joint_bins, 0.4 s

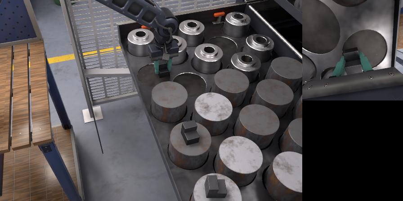R joints -87 46 5 84 -5 51 94, 136 752 21, 0 0 -100, 0 -100 0, 40. Camera 940 455 801, -63 19 -75, 29 96 0

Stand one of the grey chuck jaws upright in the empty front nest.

128 128 128 128 128 128 128 127
